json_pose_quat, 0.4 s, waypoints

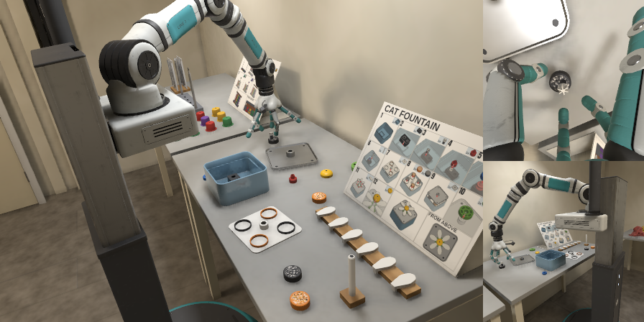R 603 317 63, 0 0 -100, 9 100 0, 68, tips 0 -49 147, 113 -37 129, 23 31 147, -22 31 147, -113 -37 129. Base. Camera -122 -983 686, 36 82 -45, 87 -46 -14
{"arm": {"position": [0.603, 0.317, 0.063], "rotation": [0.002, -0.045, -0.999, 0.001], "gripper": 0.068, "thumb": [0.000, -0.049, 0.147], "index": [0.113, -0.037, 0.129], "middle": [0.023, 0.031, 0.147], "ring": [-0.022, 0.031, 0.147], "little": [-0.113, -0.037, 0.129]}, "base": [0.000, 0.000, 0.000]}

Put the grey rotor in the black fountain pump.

{"arm": {"position": [0.603, 0.316, 0.055], "gripper": 0.041, "thumb": [0.000, -0.031, 0.146], "middle": [0.015, 0.020, 0.147], "ring": [-0.015, 0.021, 0.147], "little": [-0.113, -0.036, 0.129]}}
